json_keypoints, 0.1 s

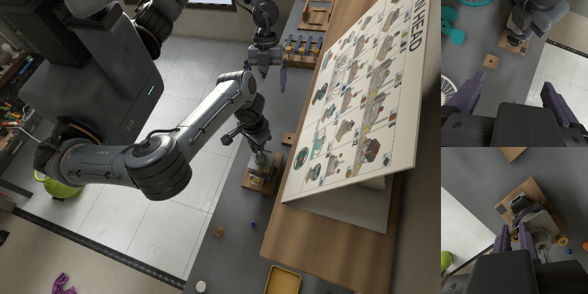R 423 39 106, 0 -1 -100, 88 -47 0, 17. L 414 190 218, 9 -50 -86, -98 -17 0, 94. Base. Camera 631 -364 907, -34 40 -85, 91 36 -20
{"right": {"points": [423.6, 39.8, 226.0, 406.8, 47.8, 106.0, 439.3, 30.4, 105.9]}, "left": {"points": [403.0, 249.6, 321.6, 357.4, 180.2, 217.9, 469.7, 199.9, 218.0]}, "base": [0.0, 0.0, 0.000]}

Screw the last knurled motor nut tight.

{"right": {"points": [423.4, 41.1, 226.0, 401.2, 54.1, 105.9, 446.2, 28.2, 106.0]}, "left": {"points": [403.4, 250.4, 321.8, 357.8, 181.1, 218.1, 470.1, 200.8, 218.2]}, "base": [0.1, 0.0, 0.000]}
